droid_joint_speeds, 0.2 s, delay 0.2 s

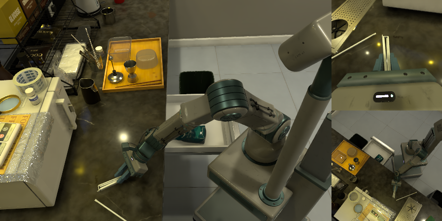R joints -86 37 -39 121 -49 -38 -130, 361 509 878, 24 73 -64, 95 -32 0, 19. Torso joints 455. Camera -188 703 1830, 52 -43 -74, -69 -72 -6

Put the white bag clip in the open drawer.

[0.00, 0.00, 0.00, 0.01, 0.00, -0.01, -0.01, 0.93, 0.000]
